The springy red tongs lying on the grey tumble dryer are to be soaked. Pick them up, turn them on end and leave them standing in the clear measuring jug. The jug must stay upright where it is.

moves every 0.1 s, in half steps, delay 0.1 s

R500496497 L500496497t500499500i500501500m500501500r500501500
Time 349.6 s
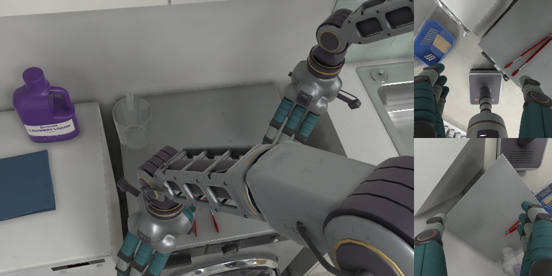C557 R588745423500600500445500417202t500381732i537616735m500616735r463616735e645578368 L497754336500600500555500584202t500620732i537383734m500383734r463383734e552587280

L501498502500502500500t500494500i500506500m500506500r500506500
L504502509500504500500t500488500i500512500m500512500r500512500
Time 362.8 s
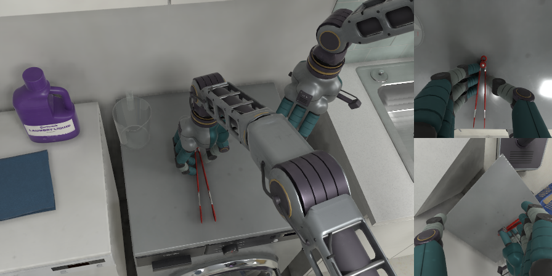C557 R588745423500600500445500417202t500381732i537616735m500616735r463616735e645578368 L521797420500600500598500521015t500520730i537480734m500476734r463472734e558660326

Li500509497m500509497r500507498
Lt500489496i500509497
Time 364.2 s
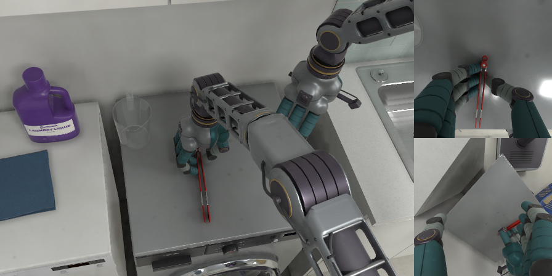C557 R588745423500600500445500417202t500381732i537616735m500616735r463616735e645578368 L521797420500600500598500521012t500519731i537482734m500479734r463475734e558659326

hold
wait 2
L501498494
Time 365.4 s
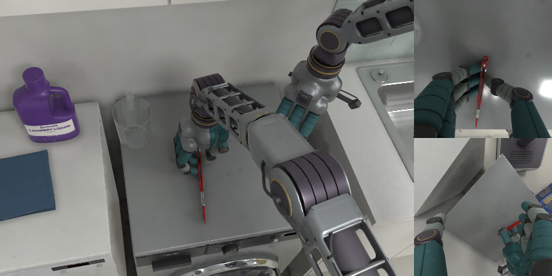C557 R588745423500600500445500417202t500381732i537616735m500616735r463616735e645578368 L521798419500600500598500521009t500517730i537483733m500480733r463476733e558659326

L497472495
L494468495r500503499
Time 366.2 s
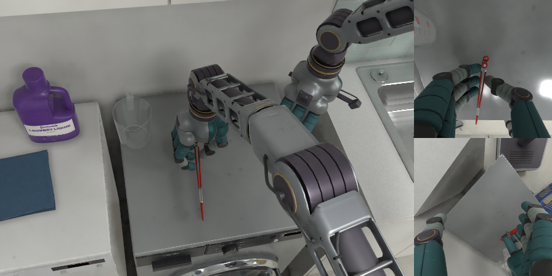C557 R588745423500600500445500417202t500381732i537616735m500616735r463616735e645578368 L518787418500600500598500521009t500518731i537484733m500480734r463476734e557650324

L495462493r500506498
L497466492
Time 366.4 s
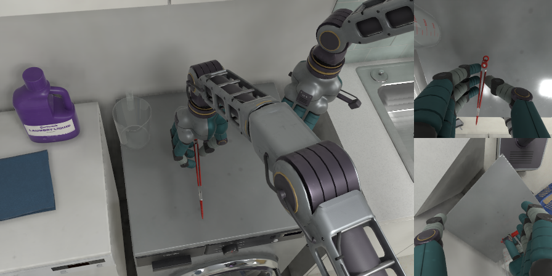C557 R588745423500600500445500417202t500381732i537616735m500616735r463616735e645578368 L518783418500600500598500521009t500518731i537484733m500480734r463476733e557648324

L495466493
L497470492
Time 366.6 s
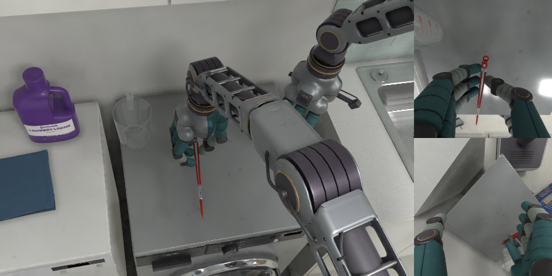C557 R588745423500600500445500417202t500381732i537616735m500616735r463616735e645578368 L517780418500600500598500521009t500518731i537484733m500480734r463476733e557646323

L498476494
L501482494
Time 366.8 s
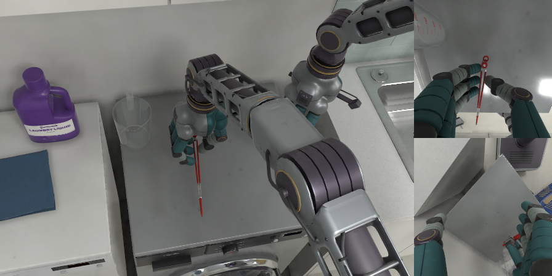C557 R588745423500600500445500417202t500381732i537616735m500616735r463616735e645578368 L517778417500600500598500521009t500518731i537484733m500480734r463476733e557644323

hold
hold
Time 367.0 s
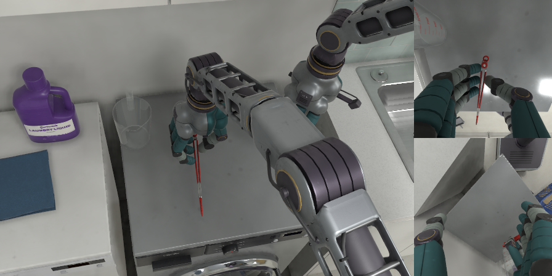C557 R588745423500600500445500417202t500381732i537616735m500616735r463616735e645578368 L517776417500600500598500521009t500518731i537484733m500480734r463476733e557643322

hold
L500486497503500500500
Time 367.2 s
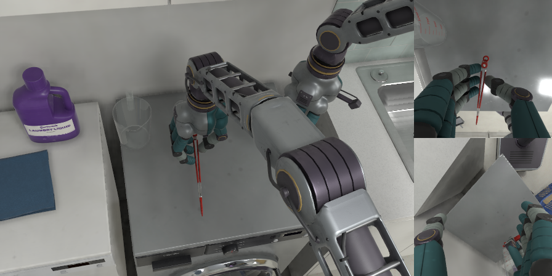C557 R588745423500600500445500417202t500381732i537616735m500616735r463616735e645578368 L517776417500600500598500521009t500518731i537484733m500480734r463476733e557643322

L499476498506500501500
L498468497507500503500
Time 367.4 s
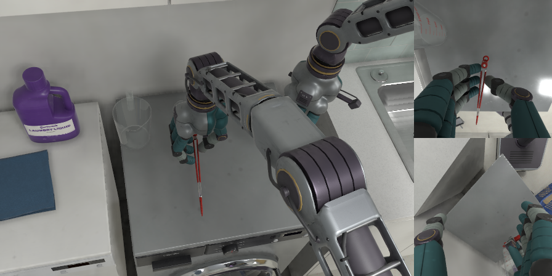C557 R588745423500600500445500417202t500381732i537616735m500616735r463616735e645578368 L517776418500600501598500521009t500518731i537484733m500480734r463476733e557642322

L499468496506498501500
R500496497 L499466496508498501500
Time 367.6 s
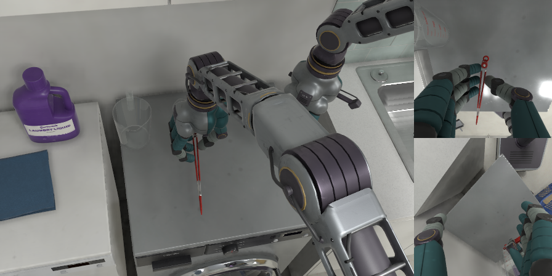C557 R588745423500600500445500417202t500381732i537616735m500616735r463616735e645578368 L516773417499600504598500521009t500518731i537484733m500480734r463476733e557638321

L499464496510498500500
L498460494511500502500
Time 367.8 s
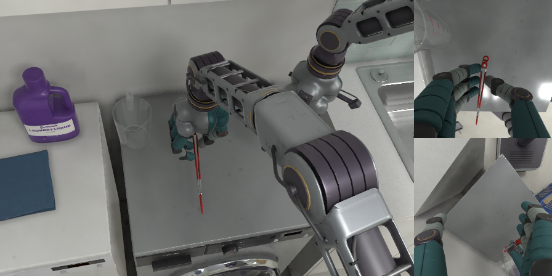C557 R588745423500600500445500417202t500381732i537616735m500616735r463616735e645578368 L516770418499600507598500522009t500518731i537484733m500481734r463476733e557634319

L497456495511500502500
L497454495511500502500
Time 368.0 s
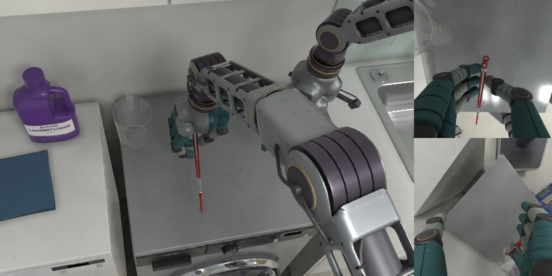C557 R588745423500600500445500417202t500381732i537616735m500616735r463616735e645578368 L516767418498599512598499522009t500518731i537484733m500481734r463476733e557628317

L495454496510498500500
L495454496510498500500
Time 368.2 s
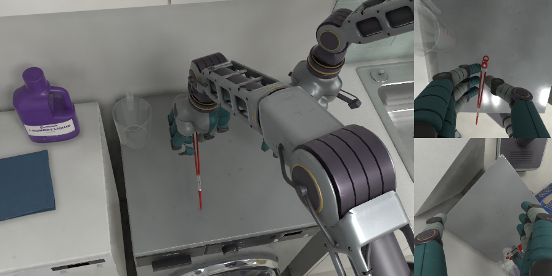C557 R588745423500600500445500417202t500381732i537616735m500616735r463616735e645578368 L516762418497599516598499522009t500518731i537484733m500481734r463476733e557623314

L492450499511498502500
L493448497514498502500
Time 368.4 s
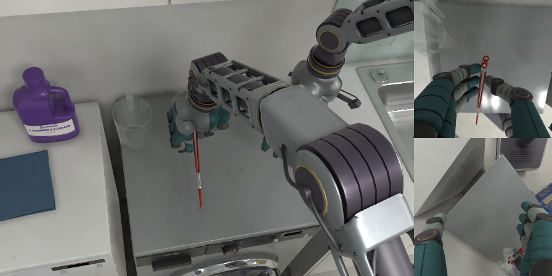C557 R588745423500600500445500417202t500381732i537616735m500616735r463616735e645578368 L515758418497598520597499523009t500518731i537484733m500481734r463476733e557618311

L493448497514498502500
L493450497514498502500
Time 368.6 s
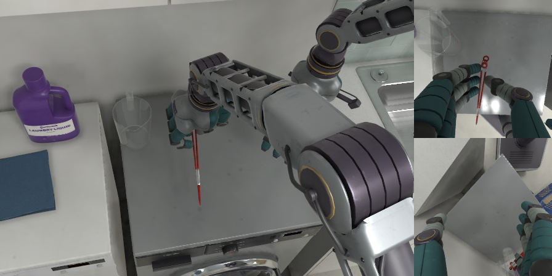C557 R588745423500600500445500417202t500381732i537616735m500616735r463616735e645578368 L514753418495597525597499523009t500518731i537484733m500481734r463476733e556613308

L492450499514498502500
L488450501516498501500
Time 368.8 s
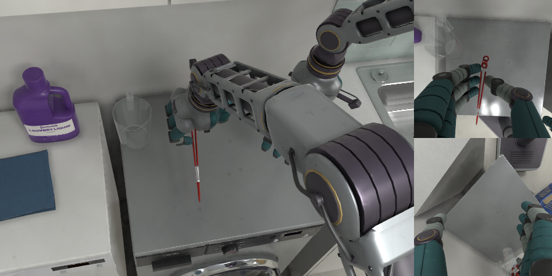C557 R588745423500600500445500417202t500381732i537616735m500616735r463616735e645578368 L513749419494595530597499524009t500518731i537484733m500481734r463476733e556608304

L487452502516500501500
L486452500516500501500
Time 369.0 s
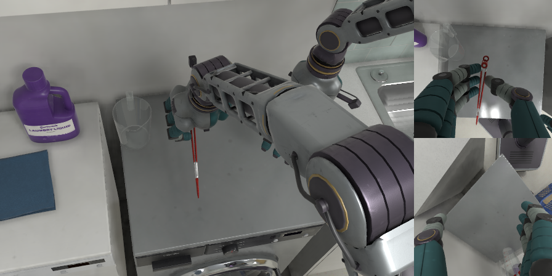C557 R588745423500600500445500417202t500381732i537616735m500616735r463616735e645578368 L512744419493593536597498524009t500518731i537484733m500481734r463476733e556604301

L487452502516498501500
L485450503517498503500
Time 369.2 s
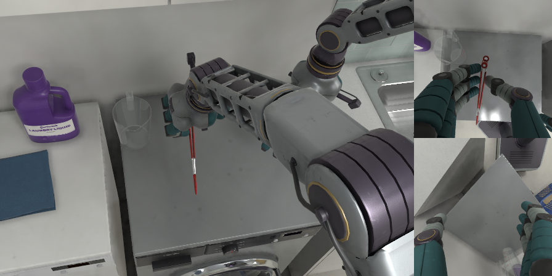C557 R588745423500600500445500417202t500381732i537616735m500616735r463616735e645578368 L510740420492591541597497524009t500518731i537484733m500481734r463476733e554601297

L482450503517498503500
L478452503517498503500
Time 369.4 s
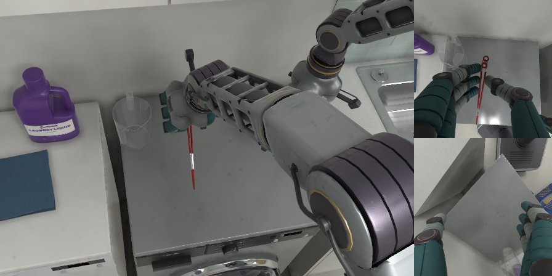C557 R588745423500600500445500417202t500381732i537616735m500616735r463616735e645578368 L509735421491588547597497525009t500518731i537484733m500481734r463476733e553598294

L476456504518498502500
L477458506518498502500
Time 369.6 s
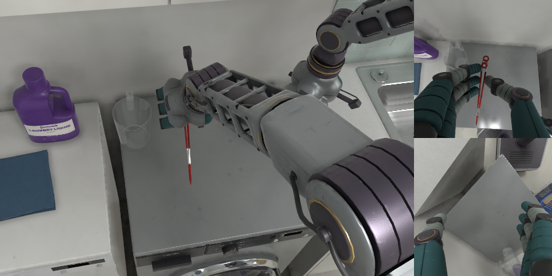C557 R588745423500600500445500417202t500381732i537616735m500616735r463616735e645578368 L506731422489585552597497525009t500518731i537484733m500481734r463476733e552596290

L477458509518498502500
L476456512518500502500
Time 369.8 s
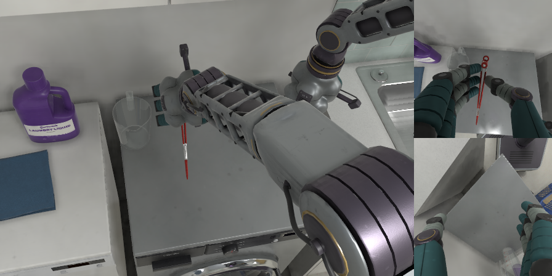C557 R588745423500600500445500417202t500381732i537616735m500616735r463616735e645578368 L504727423488581557596496526009t500518731i537484733m500481734r463476733e549594287

L474460511518500502500
L471462511519498503500
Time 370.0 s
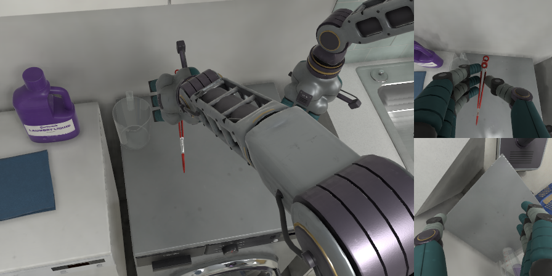C557 R588745423500600500445500417202t500381732i537616735m500616735r463616735e645578368 L501723425487577562596495526009t500518731i537484733m500481734r463476733e547594284

L472464512519498503500
L475466513519498503500
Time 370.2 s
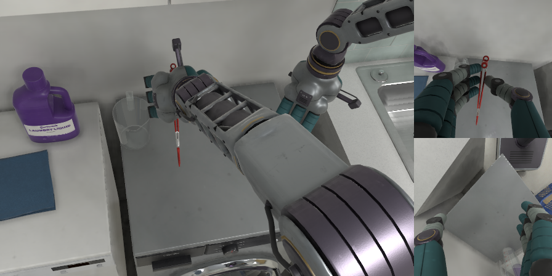C557 R588745423500600500445500417202t500381732i537616735m500616735r463616735e645578368 L498720427485573567596495527009t500518731i537484733m500481734r463477733e543594281

L472468512518498502500
L470470513518500502500
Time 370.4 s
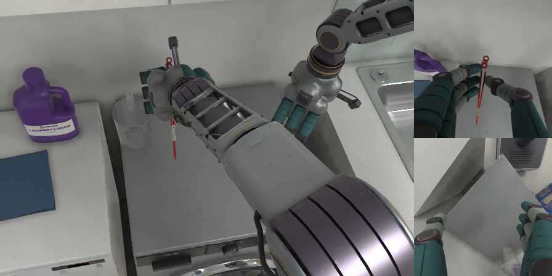C557 R588745423500600500445500417202t500381732i537616735m500616735r463616735e645578368 L496717429484568571596495527009t500518731i537484733m500481734r463477733e540594278

L468472513518500502500
L466476514519500503500
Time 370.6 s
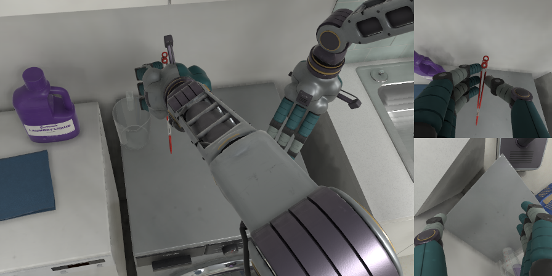C557 R588745423500600500445500417202t500381732i537616735m500616735r463616735e645578368 L492714431483564575596494527009t500518731i537484733m500481734r463477733e536596276

L467478516519498503500
L468482517518498502500t500487495m500509496
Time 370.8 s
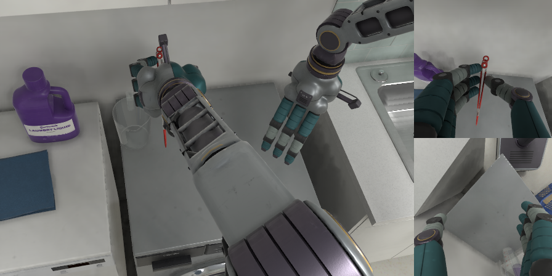C557 R588745423500600500445500417202t500381732i537616735m500616735r463616735e645578368 L489712433482559579596494527009t500518731i537484733m500481734r463477733e531598273

L470482516518500502500
L467484516518500502500
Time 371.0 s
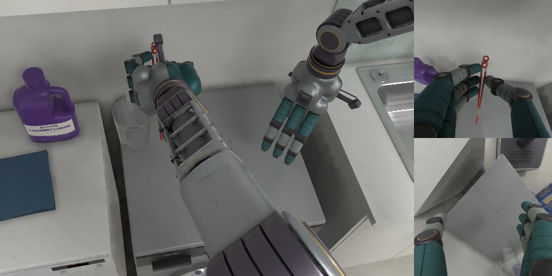C557 R588745423500600500445500417202t500381732i537616735m500616735r463616735e645578368 L486710435481555582596493528009t500518731i537484733m500481734r463477733e527601272

L467484516518500502500e444558486
L468486517518500502500e450558491
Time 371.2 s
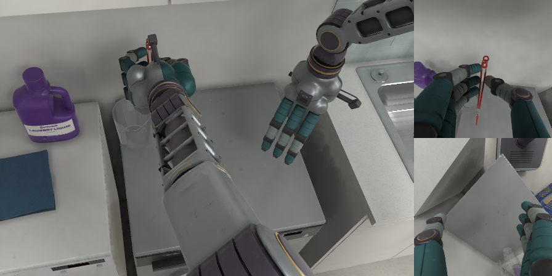C557 R588745423500600500445500417202t500381732i537616735m500616735r463616735e645578368 L482709437480550584596492527009t500518731i537484733m500481734r463477733e522606270

L470486516517498503500e453558492
L471490515516498501500e451564493
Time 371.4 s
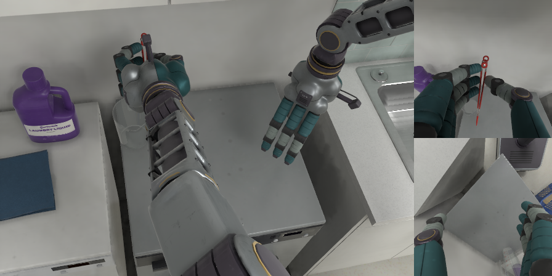C557 R588745423500600500445500417202t500381732i537616735m500616735r463616735e645578368 L479708439479545587596491527009t500518731i537484733m500481734r463477733e518610269

L470490516516498501500e454566493
L470492516514500502500e456568496
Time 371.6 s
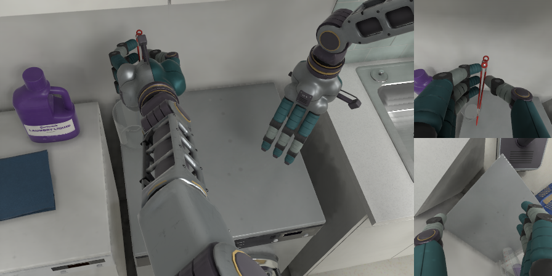C557 R588745423500600500445500417202t500381732i537616735m500616735r463616735e645578368 L476707442478541589596491528009t500518731i537484733m500481734r463477733e514614268

L470494516514500502500e460568499
L471494515514500502500e466564500
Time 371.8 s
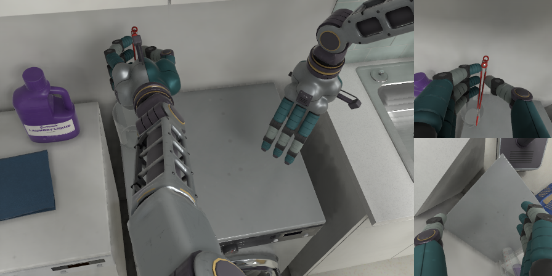C557 R588745423500600500445500417202t500381732i537616735m500616735r463616735e645578368 L473706444478537590596490528009t500518731i537484733m500481734r463477733e510620268

L476496514514500502500e470564502
L480496514511500502500
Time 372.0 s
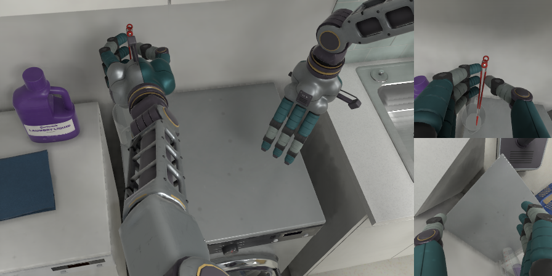C557 R588745423500600500445500417202t500381732i537616735m500616735r463616735e645578368 L470706446477533592596490527009t500518731i537484733m500481734r463477733e508624267

L482498513511500502500
L484496511510500500500
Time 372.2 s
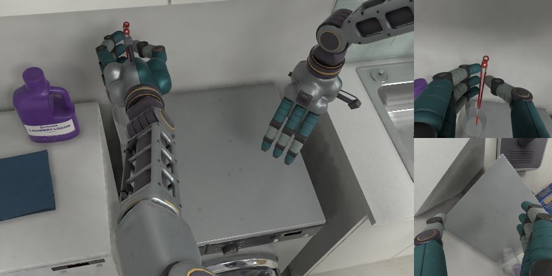C557 R588745423500600500445500417202t500381732i537616735m500616735r463616735e645578368 L467706448477530593596490527009t500518731i537484733m500481734r463477733e505629267

L484496509508498501500
L490494502
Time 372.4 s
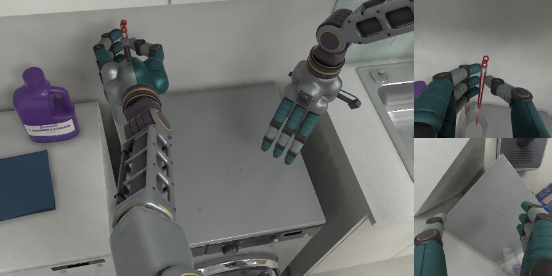C557 R588745423500600500445500417202t500381732i537616735m500616735r463616735e645578368 L466706449477527593596489527009t500518731i537484733m500481734r463477733e503634267

L499494498503500500500
hold
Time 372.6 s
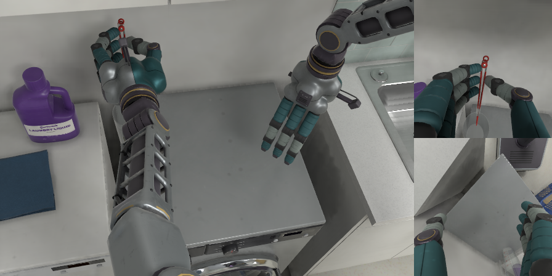C557 R588745423500600500445500417202t500381732i537616735m500616735r463616735e645578368 L464706450476525594596489527009t500518731i537484733m500481734r463477733e503636268

hold
L502496496503500500500
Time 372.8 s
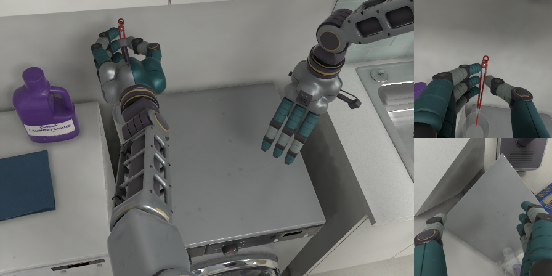C557 R588745423500600500445500417202t500381732i537616735m500616735r463616735e645578368 L465705450476525594596489527009t500518731i537484733m500481734r463477733e502636267

hold
hold
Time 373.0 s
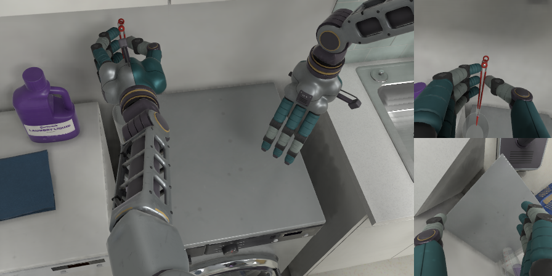C557 R588745423500600500445500417202t500381732i537616735m500616735r463616735e645578368 L465706450476525594596489527009t500518731i537484733m500481734r463477733e502636267

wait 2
L500500497
L500506497
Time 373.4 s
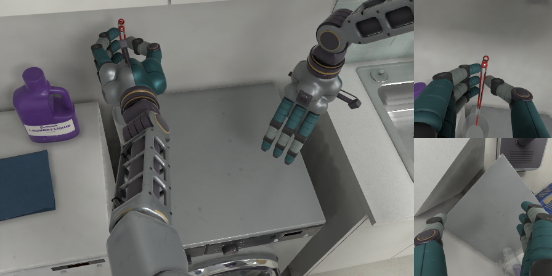C557 R588745423500600500445500417202t500381732i537616735m500616735r463616735e645578368 L465706450476524594596489527009t500518731i537484733m500481734r463477733e502637267

L500512497
L500512497
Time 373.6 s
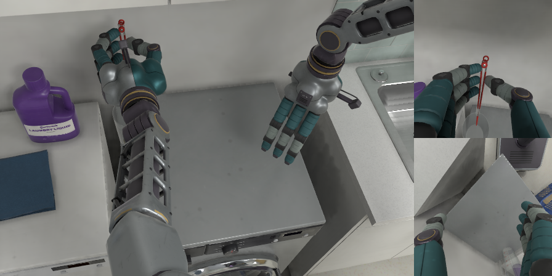C557 R588745423500600500445500417202t500381732i537616735m500616735r463616735e645578368 L465707450476524594596489527009t500518731i537484733m500481734r463477733e502638267

L500514497
L500516497
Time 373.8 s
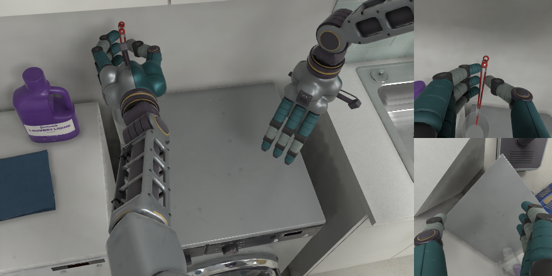C557 R588745423500600500445500417202t500381732i537616735m500616735r463616735e645578368 L465709450476524594596489527009t500518731i537484733m500481734r463477733e501639267

L500522497
L502524496
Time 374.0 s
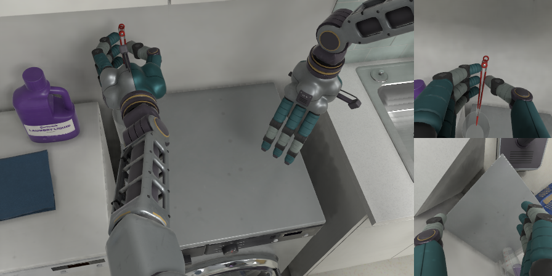C557 R588745423500600500445500417202t500381732i537616735m500616735r463616735e645578368 L464710450476524594596489527009t500518731i537484733m500481734r463477733e501641268

L502526496
L502524496
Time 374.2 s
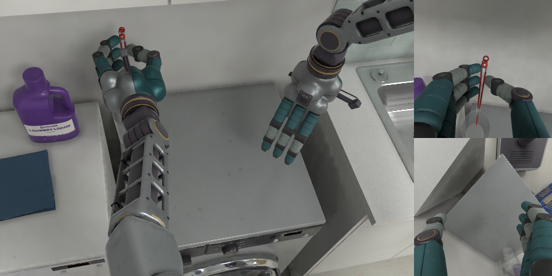C557 R588745423500600500445500417202t500381732i537616735m500616735r463616735e645578368 L464714450476524594596489527009t500518731i537484733m500481734r463477733e500643268

L502528496
L502528496
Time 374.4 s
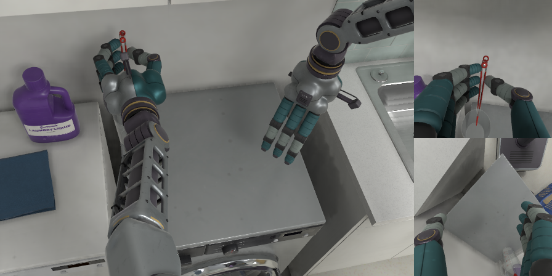C557 R588745423500600500445500417202t500381732i537616735m500616735r463616735e645578368 L465716450476524594596489527009t500518731i537484733m500481734r463477733e500646268

L499530496
L499532496
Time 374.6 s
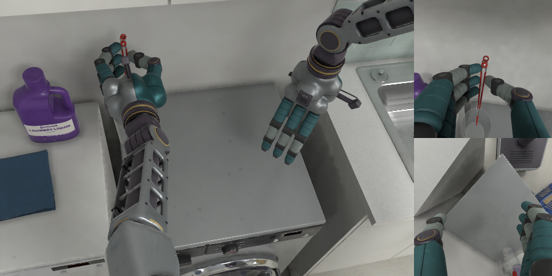C557 R588745423500600500445500417202t500381732i537616735m500616735r463616735e645578368 L465720450476524594596489527009t500518731i537484733m500481734r463477733e499648268

L500534497
L500532497
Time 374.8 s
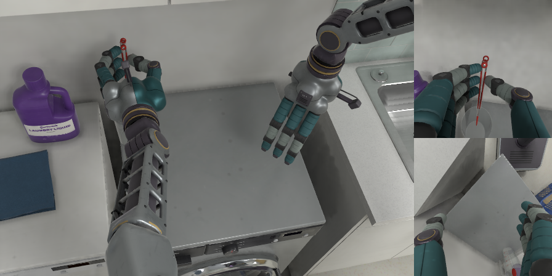C557 R588745423500600500445500417202t500381732i537616735m500616735r463616735e645578368 L464723450476524594596489527009t500518731i537484733m500481734r463477733e499651269

L503530498
L502528496e500530510
